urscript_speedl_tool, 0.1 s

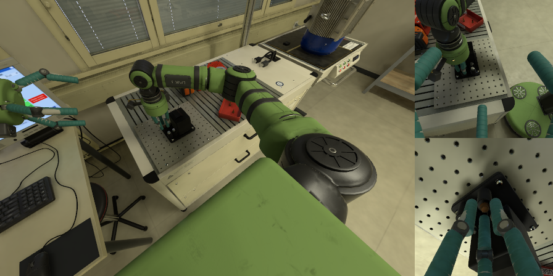R -188 460 381, 0 100 0, -52 0 85, 20. L -284 216 235, 81 43 40, 57 -39 -72, 102. Camera 521, 0 83 56, 100 0 0

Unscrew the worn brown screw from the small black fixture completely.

speedl(in_tool([0.000, 0.000, 0.000, 0.00, 0.00, 1.63]), a=5) # right
rq_move(195) # right
speedl(in_tool([0.000, 0.000, 0.000, 0.00, 0.00, 0.00]), a=5) # left
rq_move(0) # left
